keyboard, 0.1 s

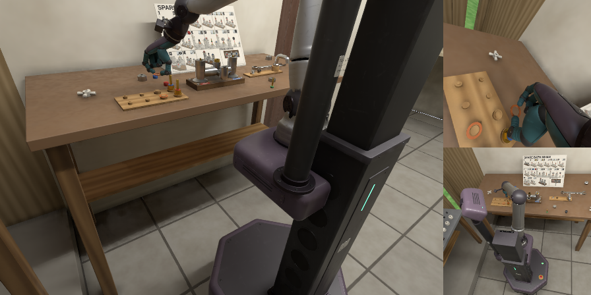R -208 248 845, 0 100 0, -91 0 41, 12, tips 17 27 106, 18 65 107, 7 43 67, -10 41 60, -22 40 54. Base. Camera 1151, 3 53 85, 100 -5 0

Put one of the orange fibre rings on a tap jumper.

> d14 r13 w14 e2 x3
